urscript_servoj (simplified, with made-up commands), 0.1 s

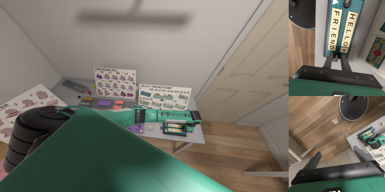R joints 48 77 -25 127 -82 115 -134, 406 -412 494, 0 0 -100, 0 100 0, 110. L joints 40 -4 -70 65 36 -85 -7, 519 -115 43, 0 1 -100, 93 37 1, 27. Torso joints 839. Base. Head 29 52. Camera 121 33 824, 54 30 -78, 48 -88 0
right: servoj([0.8448, 1.3389, -0.4307, 2.2088, -1.4376, 2.0036, -2.3335])
right: rq_move(0)
left: servoj([0.6990, -0.0681, -1.2242, 1.1344, 0.6230, -1.4914, -0.1137])
left: rq_move(193)
set_torso([0.839])
set_base([0.000, 0.000, 0.0000])
set_head([0.5008, 0.9004])

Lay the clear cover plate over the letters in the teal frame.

left: servoj([0.7043, -0.0577, -1.2176, 1.1752, 0.6275, -1.5234, -0.1021])
